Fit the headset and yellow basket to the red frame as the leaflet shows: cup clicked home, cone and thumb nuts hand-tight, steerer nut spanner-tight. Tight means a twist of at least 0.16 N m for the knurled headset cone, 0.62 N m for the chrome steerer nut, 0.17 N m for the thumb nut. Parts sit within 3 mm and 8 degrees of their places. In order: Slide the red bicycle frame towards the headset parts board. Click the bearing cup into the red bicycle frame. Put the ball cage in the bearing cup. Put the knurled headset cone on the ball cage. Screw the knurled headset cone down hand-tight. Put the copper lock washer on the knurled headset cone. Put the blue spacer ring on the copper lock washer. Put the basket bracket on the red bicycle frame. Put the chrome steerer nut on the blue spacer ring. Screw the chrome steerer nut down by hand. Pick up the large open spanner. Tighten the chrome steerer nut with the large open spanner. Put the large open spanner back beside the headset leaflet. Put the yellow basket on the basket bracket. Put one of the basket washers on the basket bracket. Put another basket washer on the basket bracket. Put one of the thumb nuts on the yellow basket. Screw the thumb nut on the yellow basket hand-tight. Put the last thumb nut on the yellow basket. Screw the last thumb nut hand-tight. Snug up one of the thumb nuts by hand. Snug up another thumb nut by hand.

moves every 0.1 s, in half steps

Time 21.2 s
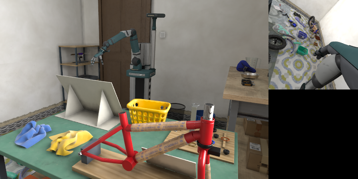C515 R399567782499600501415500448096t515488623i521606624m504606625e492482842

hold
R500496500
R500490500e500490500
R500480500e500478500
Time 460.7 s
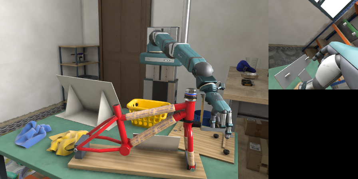C515 R574576411502599488515488402049t516503624i516589626m506544574e552514531

hold
Rt499502501
Rt499503501
hold
Rt499504500
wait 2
Rt499504500
hold
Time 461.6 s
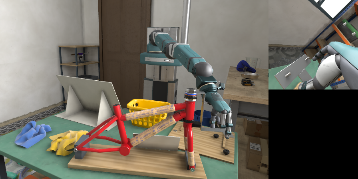C515 R574576411502599488515488402048t515504624i516589626m506544574e552514531

hold
Rt500503500i500499500
Rt500510500i500492500m500500498
Rt501518500i501485500m500500497
Rt501521499i501482499m500500497
Rt499500500i499506499m500500502
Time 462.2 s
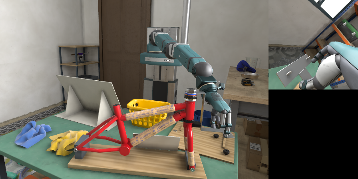C515 R574576411502599488515488402037t516509625i516578626m507544571e552514531

Ri499511499
Rt498496499i499512499
R500500500i500506500
Ri501500500
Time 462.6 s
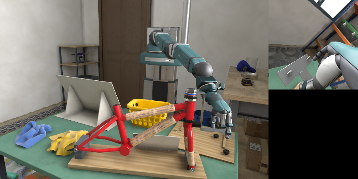C515 R574576411502599488515488402047t515505624i515590625m506544574e551514531

hold
Rt500501500i500498500
hold
hold
R493502504t500504500i500496500e500434490
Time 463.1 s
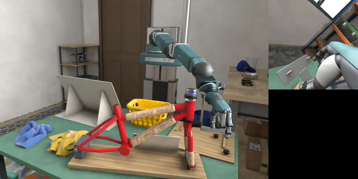C515 R574576411502599488515488402046t515505624i515588625m506544574e552514531

R484504512t501511500i501490500m500500498
R482502520t501517500i501484500m500500497
R488506529t501525497i501477497m500500497
R496508531t499498500i499503500m500499500
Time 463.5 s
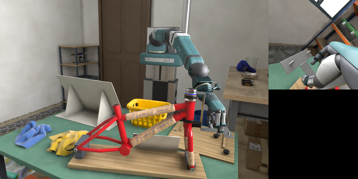C515 R571577415501599488515487402017t516524623i516568624m507544571e551495529

R501506526t499493501i499508501m500500503
R502504520t499487501i499513501m500500502
R503502516t500495500i500504500m500500502
R502500512t500499500
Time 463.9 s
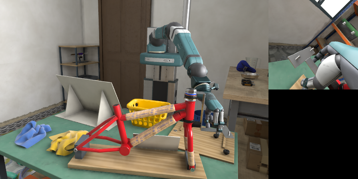C515 R572578419502599488515488402034t515513624i515581625m507543574e551487530

R501498506
hold
Ri500498500
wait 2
Rt500491500i501507500
Ri501509500
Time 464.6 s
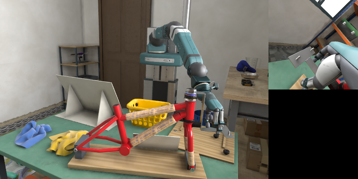C515 R572578420502599488515488402036t515512624i515582625m507543574e551486530

Ri501509500
Ri500503500
hold
hold
R500476500
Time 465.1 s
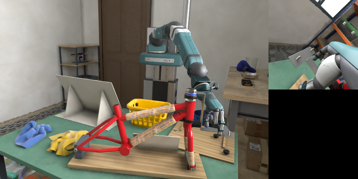C515 R572578420502599488515488402048t515504624i515590625m507543574e551486530

R500452500
R500428500
R500414500
R500400500
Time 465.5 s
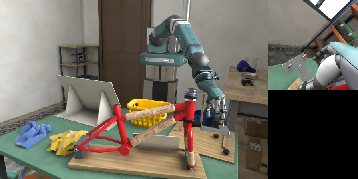C515 R572565420502599488515487402048t515504624i515590625m507543574e551476532

R498394502
R497388505
R492390510
R481400526500502500500
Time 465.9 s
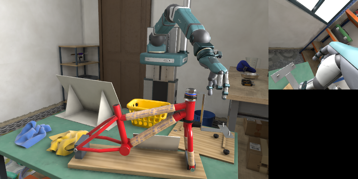C515 R572545420502599487515487402047t515504624i515590625m507543574e550462537

R466412544500504500500
R452436565502506500500
R443460579502506500500
R437480587502508500500
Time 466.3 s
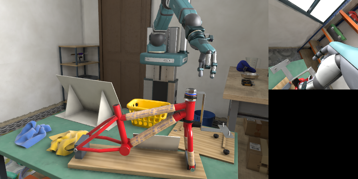C515 R562528433501599487511487401047t515504624i515590625m507543574e546443548

R433492590502508500500
R431498590502510502500
R433498590502510502500
R431498590502512500500
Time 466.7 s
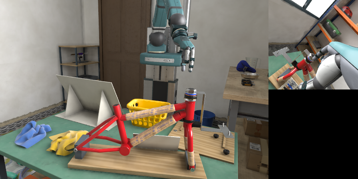C515 R549526452500599487504487401047t515504624i515590625m507543574e541430561

R431498592502512500500
R431498590502512500500
R431498590502512502500
R431498590502514502500
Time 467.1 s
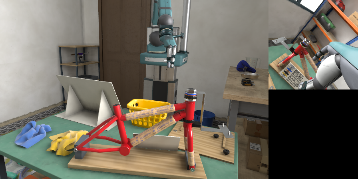C515 R536526471499599487496487401047t515504624i515590625m507543574e537421574

R431498590502516500500
R433498588502516500500
R436498583502516502500
R447498566502514502500
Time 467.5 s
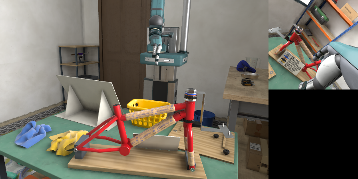C515 R523525489498599487485487402047t515504624i515590625m507543574e534416588

R459498547502510500500
R475500526500506500500
hold
hold
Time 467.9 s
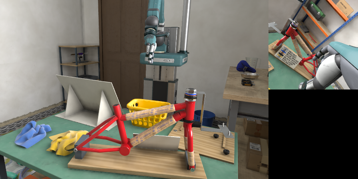C515 R517525496497599487480487403047t515504624i515590625m507543574e534414592

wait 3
R498500500
hold
hold
R498500500500500500500
hold
R500500500
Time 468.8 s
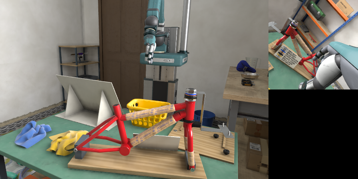C515 R517525496497599488479487403047t515504624i515590625m507543574e534414592

B500500497
B500500488
B500500475
R498500500 B500500461
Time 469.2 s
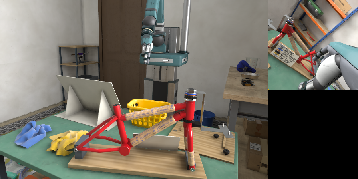C515 R511525497496599488475487404047t515504624i515590625m507543574e533414593

B500500449
R498500500 B500500439
R498500500 B500500431
B500500426
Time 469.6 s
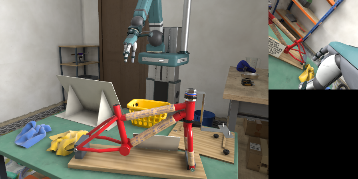C515 R487525505494599489458487410047t515504624i515590625m507543574e527414595

R498500500 B500500422
B500500421
B500500423
B500500428
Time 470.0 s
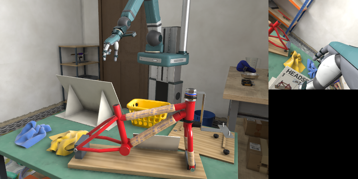C515 R461525521492599490439488422047t515504624i515590625m507543574e520414600

B500500434
B500500443
B500500454
B500500466
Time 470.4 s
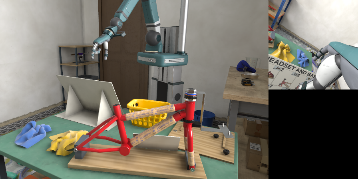C515 R446525536491599492427488432047t515504624i515590625m507543574e516414604

R502498500 B500500480
B498500492
R502500500 B488500500
B472500501
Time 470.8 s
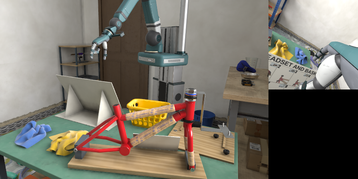C515 R446525539491599492426488434047t515504624i515590625m507543574e517414606

B458500501
B450500500
B451500500
B460500500
